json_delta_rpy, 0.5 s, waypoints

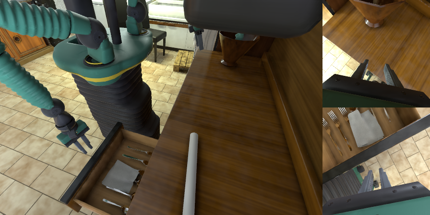R 62 -447 105, 18 1 -98, -26 -96 -6, 20. L 438 269 386, 31 13 -94, 40 -92 0, 50. Camera 513 -698 751, -23 69 -69, 94 33 2

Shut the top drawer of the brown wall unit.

{"right": {"position": {"x": 38.3, "y": -0.6, "z": -30.6}, "rotation": {"roll": -0.3, "pitch": -2.0, "yaw": 0.1}}, "left": {"position": {"x": 0.5, "y": -0.1, "z": -0.5}, "rotation": {"roll": 0.1, "pitch": 0.1, "yaw": 0.0}}}
